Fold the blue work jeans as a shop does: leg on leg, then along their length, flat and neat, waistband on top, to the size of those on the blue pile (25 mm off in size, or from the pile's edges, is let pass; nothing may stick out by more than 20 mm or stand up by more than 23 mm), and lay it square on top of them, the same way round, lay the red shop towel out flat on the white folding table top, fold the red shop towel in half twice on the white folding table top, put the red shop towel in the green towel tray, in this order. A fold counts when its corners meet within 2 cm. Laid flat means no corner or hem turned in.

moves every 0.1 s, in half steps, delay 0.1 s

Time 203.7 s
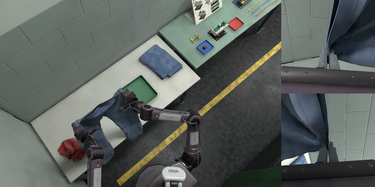C568 R466854401444547568470412536003e578835347 L400854346445547569530588464005e441839225

B543503501
B545503500
B546503500
B547504500
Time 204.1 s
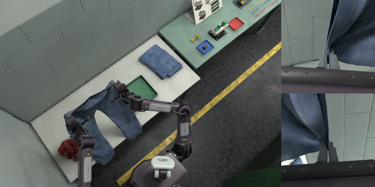C568 R452855415444547568470412536003e565835361 L385854360445547569530588464005e427839239

B546504500
B546503500
B546503500
B545503500
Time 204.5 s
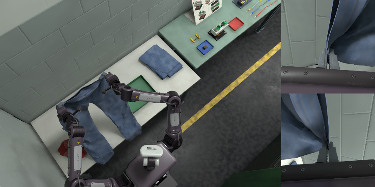C568 R438855430444547568470412536003e550835376 L371854375445547569530588464005e413839254

B543503500
B541503501
B539503500
B537503500
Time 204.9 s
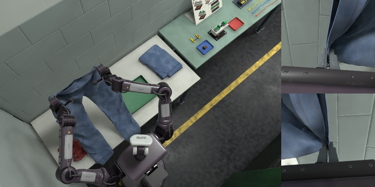C568 R424855444444547568470412536003e537835390 L357854389445547569530588464005e399839268

B534503500
B531502500
B527502500
B524502500
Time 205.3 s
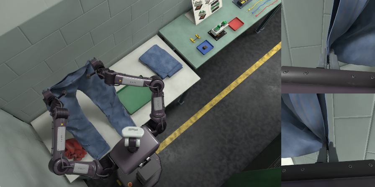C568 R413855455444547568470412536003e526835401 L346854400445547569530588464005e388839279

B520501500
B516501500
B512501500
B508501500
